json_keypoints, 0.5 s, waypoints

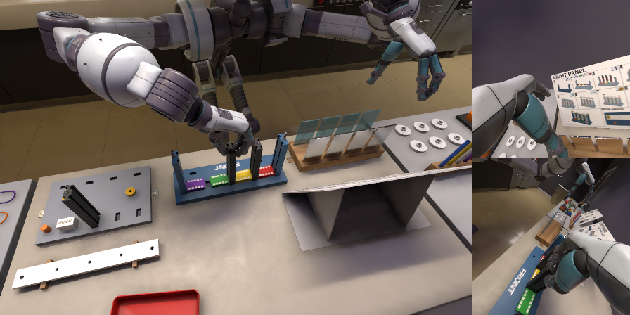R 725 -283 158, 1 4 -100, 14 99 4, 15, tips 22 41 153, 30 76 154, 6 76 155. L 790 200 281, 22 -8 -97, -95 -24 -20, 119, tips 21 14 152, 30 -130 154, 6 -130 154. Camera 1136 -459 669, -57 27 -78, 40 91 2
{"right": {"points": [724.0, -287.5, 277.6, 722.7, -300.3, 157.0, 727.6, -265.9, 158.3], "thumb": [21.9, 41.0, 153.0], "index": [30.3, 76.2, 154.1], "middle": [5.8, 76.0, 154.9]}, "left": {"points": [763.1, 210.5, 397.7, 724.1, 183.4, 267.4, 856.1, 217.3, 295.0], "thumb": [21.4, 13.5, 151.9], "index": [29.9, -129.6, 153.6], "middle": [5.8, -130.1, 154.5]}}

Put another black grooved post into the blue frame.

{"right": {"points": [724.0, -287.6, 278.2, 721.7, -306.9, 157.4, 728.5, -259.4, 159.2], "thumb": [21.8, 33.5, 153.2], "index": [30.3, 83.9, 154.3], "middle": [5.8, 83.7, 155.0]}, "left": {"points": [762.9, 210.6, 397.6, 723.9, 183.4, 267.3, 855.9, 217.4, 294.9]}}
